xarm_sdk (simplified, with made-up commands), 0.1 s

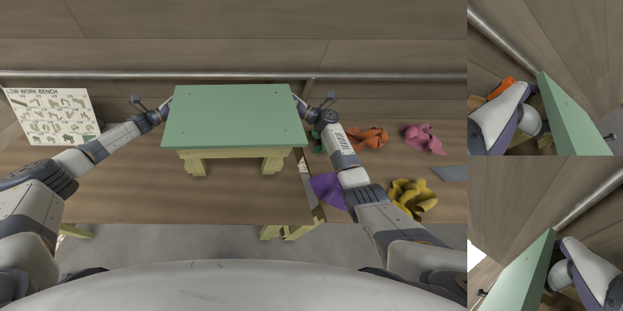R 709 -164 298, -2 100 0, 100 2 8, 53, tips 19 18 126, 20 86 126, 1 87 130, -13 96 122, -28 98 105. L 704 169 292, 1 -100 0, -100 -1 -7, 50, tips 13 -16 126, 27 -81 126, 3 -82 126, -12 -96 121, -27 -96 106. Base. Head 0 52. Camera 128 0 674, 61 0 -79, 0 -100 0
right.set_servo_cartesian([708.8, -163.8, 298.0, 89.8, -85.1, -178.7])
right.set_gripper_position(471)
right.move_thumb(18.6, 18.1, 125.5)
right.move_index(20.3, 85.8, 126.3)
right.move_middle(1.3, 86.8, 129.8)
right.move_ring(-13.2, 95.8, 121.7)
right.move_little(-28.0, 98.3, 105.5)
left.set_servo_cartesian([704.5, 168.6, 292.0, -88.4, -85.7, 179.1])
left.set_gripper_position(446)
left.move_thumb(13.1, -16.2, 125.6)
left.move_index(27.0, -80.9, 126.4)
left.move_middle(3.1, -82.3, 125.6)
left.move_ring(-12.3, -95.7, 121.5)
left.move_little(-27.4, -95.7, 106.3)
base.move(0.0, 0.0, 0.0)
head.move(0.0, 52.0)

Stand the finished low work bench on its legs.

right.set_servo_cartesian([731.8, -163.8, 288.1, -47.3, -89.8, -41.5])
right.set_gripper_position(339)
right.move_thumb(23.5, 62.5, 109.5)
right.move_index(20.9, 67.2, 124.8)
right.move_middle(3.4, 68.2, 127.0)
right.move_ring(-12.6, 94.9, 121.7)
right.move_little(-28.7, 98.3, 105.5)
left.set_servo_cartesian([726.5, 167.6, 283.0, -75.4, -89.7, 166.0])
left.set_gripper_position(313)
left.move_thumb(13.1, -61.2, 110.6)
left.move_index(23.7, -58.4, 122.1)
left.move_middle(4.5, -60.7, 120.3)
left.move_ring(-12.4, -95.0, 121.5)
left.move_little(-28.0, -96.1, 106.6)
base.move(0.0, -0.2, 0.0)
head.move(-0.2, 52.0)
